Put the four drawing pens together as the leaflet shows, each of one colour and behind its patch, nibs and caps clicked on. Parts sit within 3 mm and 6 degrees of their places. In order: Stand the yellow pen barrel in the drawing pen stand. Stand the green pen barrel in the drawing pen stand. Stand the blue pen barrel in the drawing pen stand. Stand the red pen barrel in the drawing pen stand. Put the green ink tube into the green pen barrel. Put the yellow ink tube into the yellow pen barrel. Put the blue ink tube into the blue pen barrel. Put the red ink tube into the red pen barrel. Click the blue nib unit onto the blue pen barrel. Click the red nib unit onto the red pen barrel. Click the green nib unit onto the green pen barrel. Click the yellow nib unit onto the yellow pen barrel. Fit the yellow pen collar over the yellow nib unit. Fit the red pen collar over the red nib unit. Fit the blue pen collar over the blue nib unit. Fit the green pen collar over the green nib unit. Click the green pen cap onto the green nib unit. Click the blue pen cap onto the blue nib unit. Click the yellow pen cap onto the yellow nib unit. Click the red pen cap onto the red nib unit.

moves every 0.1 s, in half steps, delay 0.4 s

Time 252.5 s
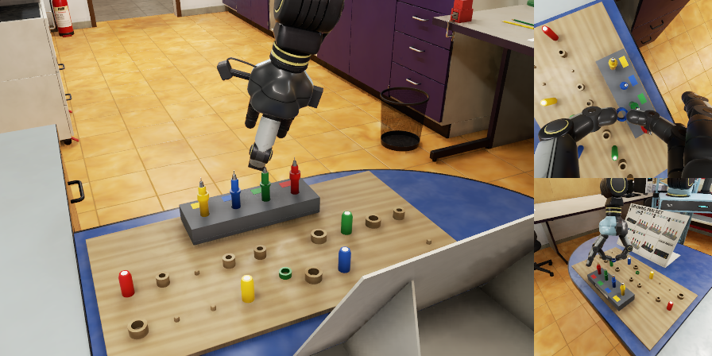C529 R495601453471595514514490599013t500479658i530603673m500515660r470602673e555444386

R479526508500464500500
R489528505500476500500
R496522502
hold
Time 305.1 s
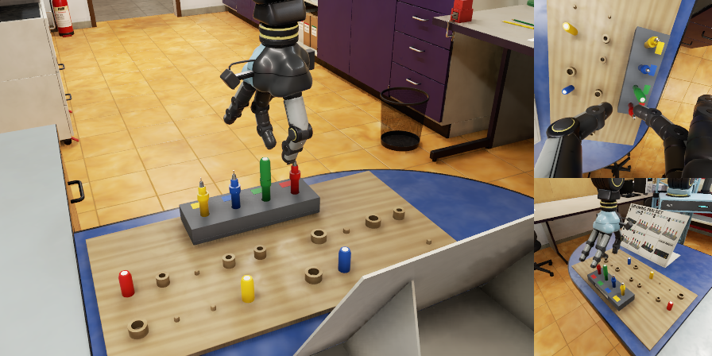C529 R505596452498600505446495584034t500470676i530622660m500527678r470625657e548443381

R553508426498472501500
R555512429498472501500
R546530443499474498500
R532554465499476498500
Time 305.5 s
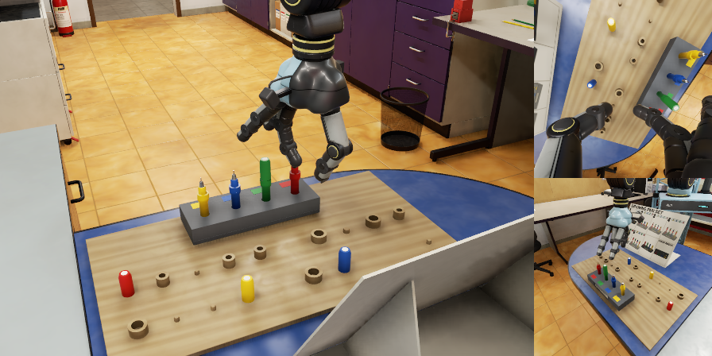C529 R516597436497600504431495572034t500470676i530624657m500527678r470625657e556436375

R515572484497476499500
R505572497498480501500
R502560499500482500500
R497548499500486500500
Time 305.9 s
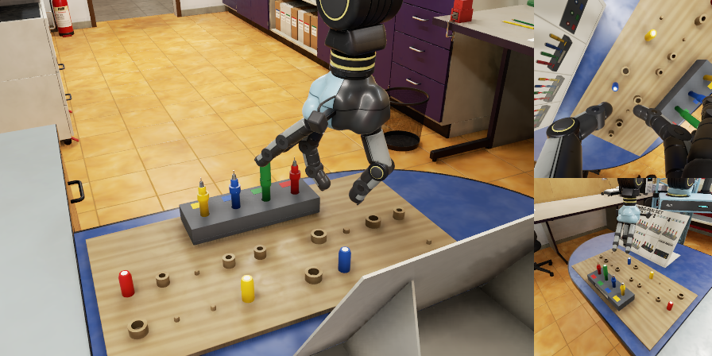C529 R526599423496600504420494559034t500470676i530624657m500527678r470625657e563431372

R497536499500490500500
R500524500501494502500
R502514499501496502500
hold
